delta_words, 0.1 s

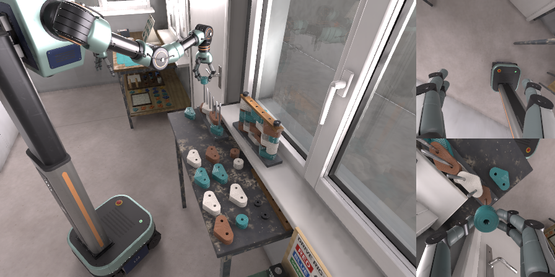R -21 570 1238, 1 100 0, -93 1 38, 36, tips 0 -27 145, 12 26 147, -12 26 146. L -621 606 1414, 0 100 0, 78 0 -62, 126, tips 0 75 145, 12 -74 147, -12 -74 147. Base. Camera 782, 0 62 78, 100 0 0

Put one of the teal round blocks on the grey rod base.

R right 1 down 10 tipaway 0 close 15t500516495i500487497m500489497 L right 0 tipaway 0 B500500500
